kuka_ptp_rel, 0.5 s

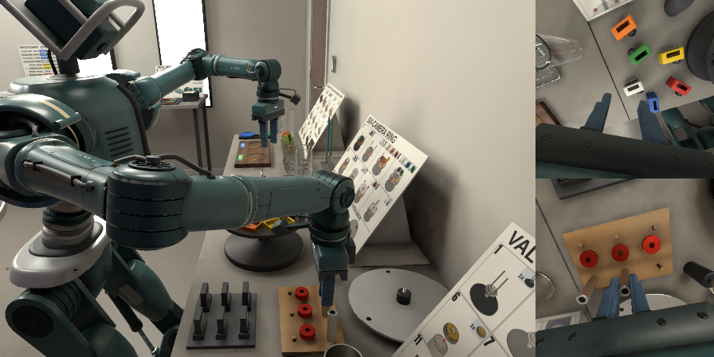R joints 91 41 -105 82 -87 76 -139, 530 -239 56, 0 0 -100, 1 100 0, 16. L joints 118 59 -113 105 -76 88 10, 439 294 199, 0 0 -100, -55 -83 0, 42. Torso joints 410. Base. Camera 424 -774 505, 1 93 -37, 100 -2 -2

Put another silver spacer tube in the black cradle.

R: PTP_REL {A1 3.04, A2 -0.27, A3 1.32, A4 1.12, A5 1.41, A6 3.80, A7 0.05}
R: GRIP(7.9)
